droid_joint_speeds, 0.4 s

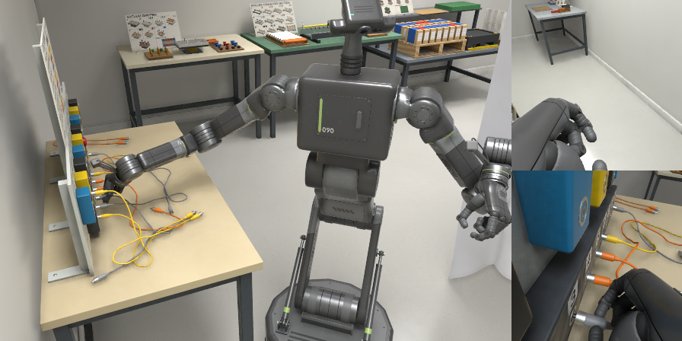R joints -3 54 18 72 6 -86 129, 269 -782 44, 29 -39 -87, -80 -60 1, 2, tips 16 34 106, 18 57 108, 7 45 63, -10 43 56, -22 42 51. L joints -2 38 35 137 55 -93 52, 363 356 236, 29 -48 -83, -86 -50 -1, 12, tips 17 -28 106, 18 -67 108, 6 -43 74, -10 -40 66, -21 -39 60. Torso joints 328. Base. Camera 1325 190 880, -82 -31 -48, -34 94 -2

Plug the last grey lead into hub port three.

[0.04, -0.01, -0.02, -0.03, -0.04, 0.05, 0.04, 1.00, 0.000, 0.007, -0.004, 0.002, -0.006, -0.005, 0.000, 0.000, 0.000, 0.000, 0.000, 0.000, 0.000, 0.000, 0.000, 0.00, 0.00, -0.01, 0.00, 0.00, 0.00, 0.00, 0.88, 0.000, 0.000, 0.000, 0.000, 0.000, 0.000, 0.000, 0.000, 0.000, 0.000, 0.000, 0.000, 0.000, 0.000, 0.000, 0.000, 0.000, 0.000, 0.000]
